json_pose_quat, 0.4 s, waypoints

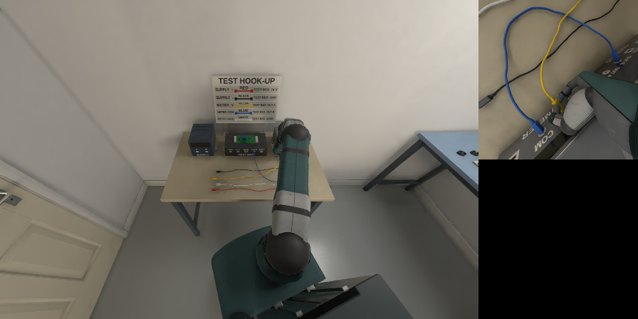R 595 -382 41, -1 -65 -76, 19 75 -64, 1, tips 18 35 107, 18 57 108, 7 45 63. Base. Head -20 50. Camera 12 147 840, 61 -22 -76, -34 -94 0
{"arm": {"position": [0.595, -0.382, 0.041], "rotation": [0.030, 0.091, 0.934, -0.345], "gripper": 0.001, "thumb": [0.018, 0.035, 0.107], "index": [0.018, 0.057, 0.108], "middle": [0.007, 0.045, 0.063]}, "base": [0.000, 0.000, 0.000], "head": [-0.348, 0.866]}

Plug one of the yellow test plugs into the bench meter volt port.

{"arm": {"position": [0.609, -0.388, 0.042], "rotation": [0.031, 0.091, 0.934, -0.345], "gripper": 0.000, "thumb": [0.020, 0.051, 0.097], "index": [0.022, 0.042, 0.099]}}
